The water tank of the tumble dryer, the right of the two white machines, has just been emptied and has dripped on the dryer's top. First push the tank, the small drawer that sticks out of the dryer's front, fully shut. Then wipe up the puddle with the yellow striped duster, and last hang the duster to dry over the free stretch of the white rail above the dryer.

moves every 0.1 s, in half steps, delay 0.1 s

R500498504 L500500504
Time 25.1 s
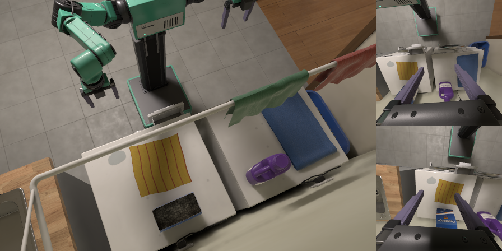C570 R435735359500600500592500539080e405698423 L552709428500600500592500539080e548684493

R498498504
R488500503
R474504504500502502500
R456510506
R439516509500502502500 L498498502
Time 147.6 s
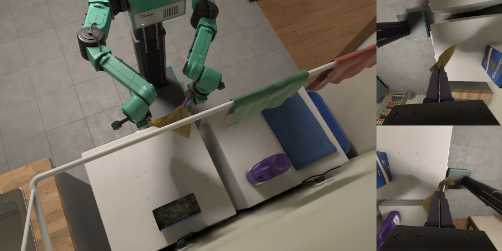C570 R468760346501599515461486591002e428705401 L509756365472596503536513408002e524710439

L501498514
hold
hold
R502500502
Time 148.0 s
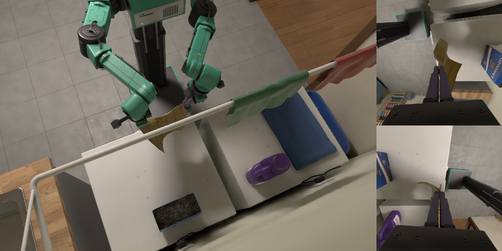C570 R468759347501599515461487591002e428705401 L509755366473596503536513408002e523710439

R502500502
hold
L501498512
hold
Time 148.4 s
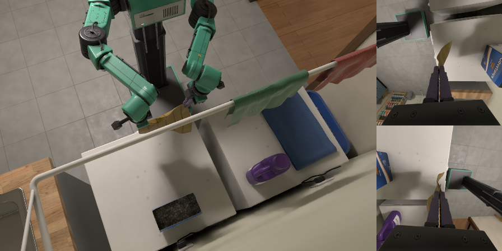C570 R468760346501599515461487591002e428705401 L509756366473596503536513408002e523710439

hold
hold
hold
hold
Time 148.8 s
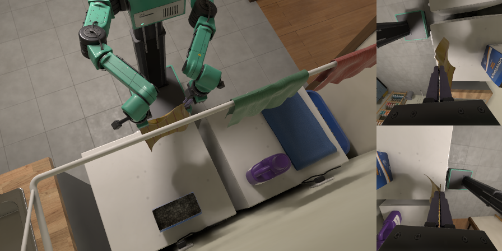C570 R468759346501599515461487591002e428705401 L509756366472596503536513408002e524710439

hold
hold
hold
hold
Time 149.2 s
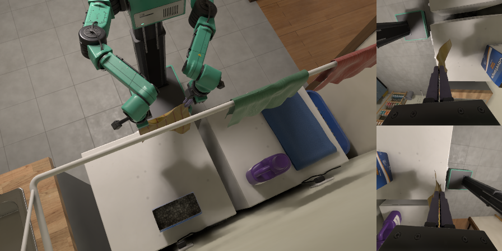C570 R468759346501599515461487591002e428705401 L509756366472596503536513408002e524710439

hold
hold
hold
hold
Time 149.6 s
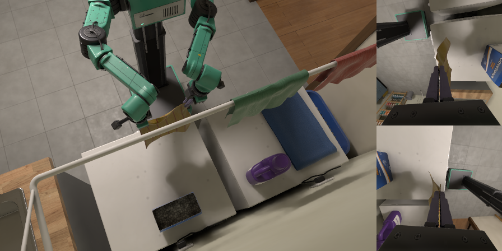C570 R468759346501599515461487591002e428705401 L509756366472596503536513408002e524710439

hold
hold
hold
hold
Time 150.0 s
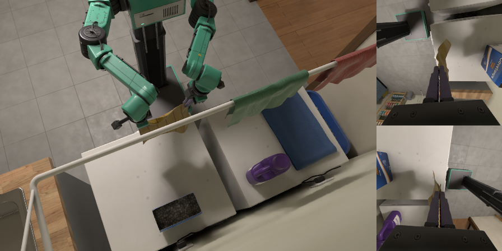C570 R468759346501599515461487591002e428705401 L509756366472596503536513408002e524710439

hold
hold
hold
hold
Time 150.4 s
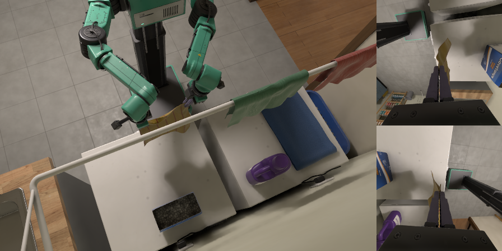C570 R468759346501599515461487591002e428705401 L509756366472596503536513408002e524710439

hold
hold
hold
hold
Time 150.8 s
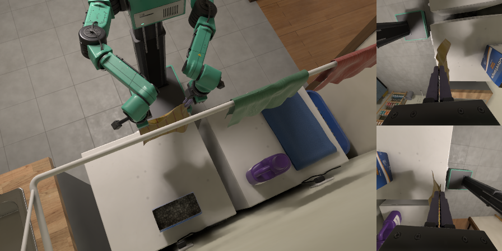C570 R468759346501599515461487591002e428705401 L509756366472596503536513408002e524710439

hold
hold
hold
hold
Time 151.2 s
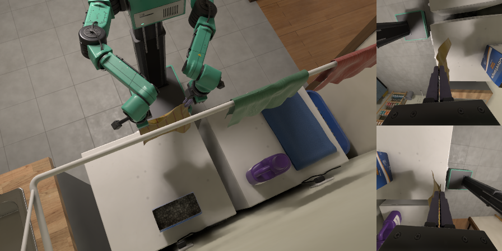C570 R468759346501599515461487591002e428705401 L509756366472596503536513408002e524710439

hold
hold
hold
hold
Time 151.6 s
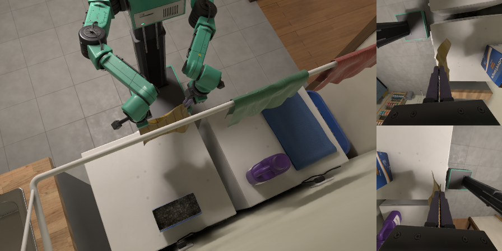C570 R468759346501599515461487591002e428705401 L509756366472596503536513408002e524710439

hold
hold
hold
hold
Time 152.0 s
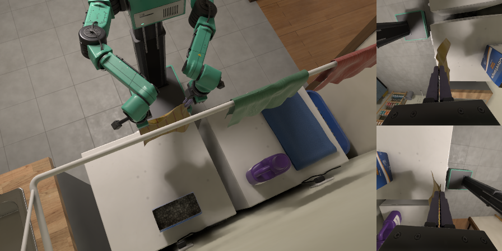C570 R468759346501599515461487591002e428705401 L509756366472596503536513408002e524710439

hold
hold
hold
hold
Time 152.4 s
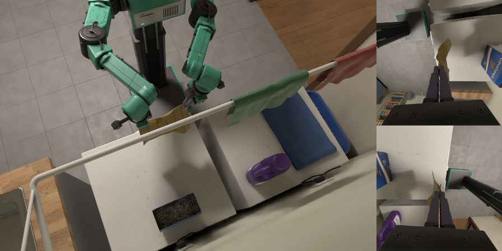C570 R468759346501599515461487591002e428705401 L509756366472596503536513408002e524710439

R502490504496500496500 L502490506496498498500e552514504
R504480504490502495500 L505480508490496495500e593524510
R504474506486502495500 L509476511486494495500
R507468507481500494500 L509468511482496496500
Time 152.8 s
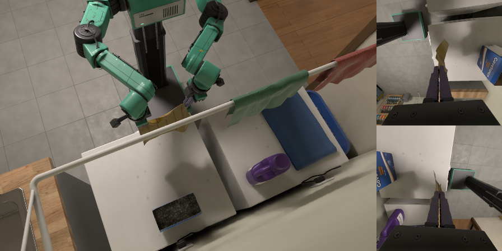C570 R469757346504600508462494592002e423703402 L510753366476597496539506408002e538714440

R506458503475500490500 L508456505473500492500
R504454502471500486500 L506452503469502489500
R506452501471500486500 L506452501471500488500
R508452501471500486500 L508452501471500488500
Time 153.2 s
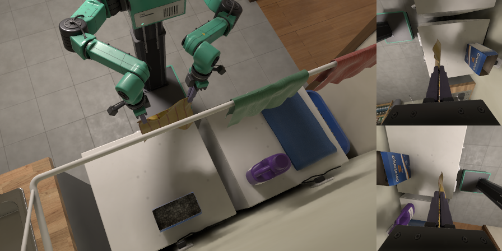C570 R470747346513598488462516591002e411700406 L512743366483595475539484409002e550714445

R508452501469500487500 L512452499469500489500
R510452501469500487500 L514452499469500489500
R510452501471500488500e465498519 L512452501469502489500
R508452501471500488500e469496519 L512452501469502489500
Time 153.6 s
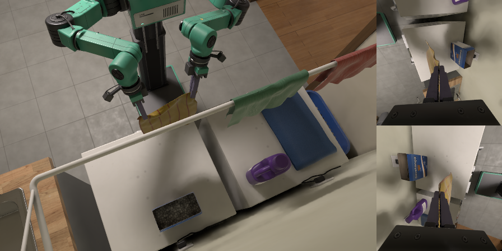C570 R472737345522591466465540585002e401700411 L515733365492588454536460416002e557712449

R508452501469500489500 L512452501469500489500
R508454501469500487500 L512452501471500488500
R508454501471500486500 L510450499471500488500
R508452499471500488500 L512450499469500489500e520492518
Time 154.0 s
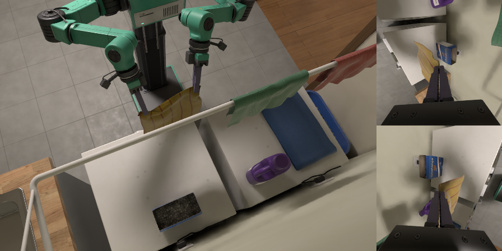C570 R474727345530579446470561573002e394701415 L517722365499576435531439427002e562711453

R508450499469500489500 L512450499469502487500
R510448499469500487500 L512448501469502489500
R510444501469500487500 L514442501469500489500
R510436499469500489500 L516434499469500489500
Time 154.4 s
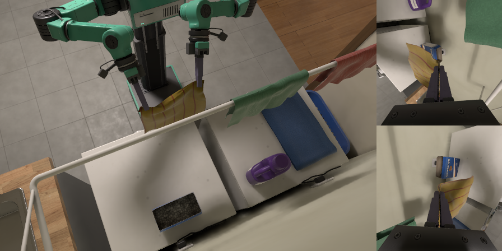C570 R476715344537561430477579557002e390704417 L520711364505559419524421444002e566710457

R512428497469500489500 L516428499469500487500
R514422497469500489500e498492504 L516420497469500487500
R516414497469500487500 L518414497469498487500
R516406497471500486500 L520406496471498486500
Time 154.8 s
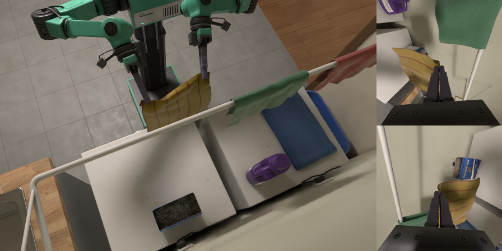C570 R478699343542540418485592537002e390703418 L523694363510539408516408463002e567708459

R516402495471500488500 L520402496471498486500
R518400495471502488500 L518400497471498488500e494476504
R518400495471502488500 L518402497471498488500e494476504
R516400495471502488500 L518400497473498488500
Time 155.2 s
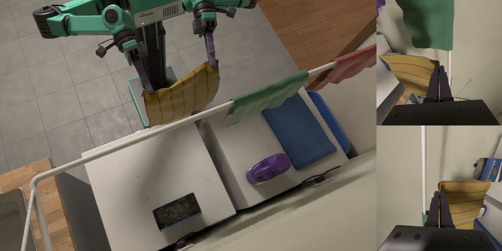C570 R482678341544519412493598517002e393699416 L527673361514518403507402483002e566703460

R516400497473500488500e522478494 L518400497473498488500
R516402497473500488500e526478494 L518400499471496490500
R516400495471500488500e529480490 L518400499471496490500
R518400495471502488500 L518402497473498488500
